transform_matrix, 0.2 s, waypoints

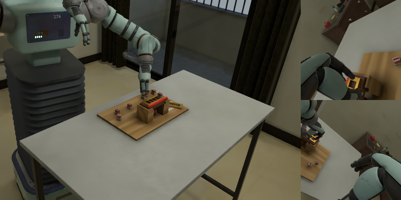R 339 50 1092, 0 0 -100, 100 0 0, 81, tips 13 -10 103, 18 89 104, 3 89 105. L 518 230 900, 2 0 -100, -92 39 -2, 14, tips 12 -21 104, 13 -58 106, 5 -37 62. Camera 1392 -398 1489, -69 53 -50, 57 82 9
right matrix: 0.000 1.000 -0.003 0.339 1.000 0.000 -0.002 0.050 -0.002 -0.003 -1.000 1.092; gripper: 0.081; thumb: 0.013 -0.010 0.103; index: 0.018 0.089 0.104; middle: 0.003 0.089 0.105
left matrix: -0.387 -0.922 0.017 0.518 -0.922 0.387 -0.003 0.230 -0.004 -0.017 -1.000 0.900; gripper: 0.014; thumb: 0.012 -0.021 0.104; index: 0.013 -0.058 0.106; middle: 0.005 -0.037 0.062

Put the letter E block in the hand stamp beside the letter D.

right matrix: 0.000 1.000 -0.002 0.339 1.000 0.000 0.000 0.050 0.000 -0.002 -1.000 1.092
left matrix: -0.038 -0.999 0.009 0.514 -0.999 0.038 0.004 0.197 -0.004 -0.009 -1.000 0.888; thumb: 0.012 -0.022 0.104; index: 0.013 -0.057 0.105; middle: 0.005 -0.036 0.062
